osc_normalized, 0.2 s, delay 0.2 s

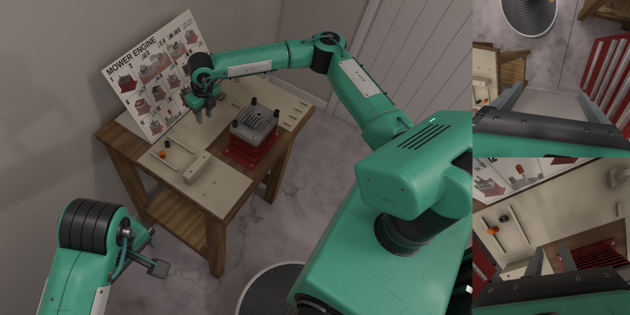R 660 -218 116, 0 0 -100, -17 -99 0, 31. L 420 299 329, 0 0 -100, 0 100 0, 110. Base. Camera 181 337 971, 29 -47 -83, -82 -58 4

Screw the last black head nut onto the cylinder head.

[0.134, 0.179, -0.088, 0.005, 0.003, 0.588, 0.44, 0.000, 0.000, 0.000, 0.000, 0.000, 0.000, -1.00, 0.000, 0.000, 0.000]
